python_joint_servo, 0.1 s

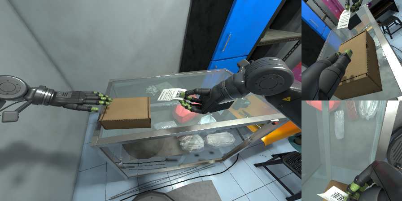R joints 84 47 -50 116 -89 78 -7, 503 -68 153, 33 92 -22, -1 -23 -97, 0, tips 15 40 124, 21 51 126, 4 53 125, -12 47 122, -28 49 110. L joints 53 93 -34 115 128 -58 -45, 418 321 87, 10 -17 -98, -48 85 -20, 30, tips 55 -104 75, 27 -144 97, 5 -153 102, -18 -145 98, -40 -123 85. Torso joints 157. Base. Head 8 32. Camera 184 13 425, 71 12 -69, 14 -99 -3
right.servo_j([1.465, 0.817, -0.878, 2.031, -1.547, 1.369, -0.118])
right.gripper.move(0.000)
right.move_thumb(0.015, 0.040, 0.124)
right.move_index(0.021, 0.051, 0.126)
right.move_middle(0.004, 0.053, 0.125)
right.move_ring(-0.012, 0.047, 0.122)
right.move_little(-0.028, 0.049, 0.110)
left.servo_j([0.920, 1.628, -0.590, 2.007, 2.227, -1.010, -0.793])
left.gripper.move(0.030)
left.move_thumb(0.055, -0.104, 0.075)
left.move_index(0.027, -0.144, 0.097)
left.move_middle(0.005, -0.153, 0.102)
left.move_ring(-0.018, -0.145, 0.098)
left.move_little(-0.040, -0.123, 0.085)
torso.move(0.157)
base.move(0.000, 0.000, 0.000)
head.move(0.139, 0.559)

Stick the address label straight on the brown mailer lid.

right.servo_j([1.516, 0.688, -0.918, 1.936, -1.516, 1.426, -0.189])
right.move_thumb(0.017, 0.046, 0.122)
right.move_index(0.020, 0.046, 0.124)
right.move_middle(0.004, 0.051, 0.124)
left.servo_j([0.919, 1.629, -0.590, 2.007, 2.229, -1.009, -0.795])
left.gripper.move(0.029)
left.move_thumb(0.055, -0.104, 0.074)
left.move_middle(0.004, -0.153, 0.102)
left.move_little(-0.039, -0.123, 0.085)
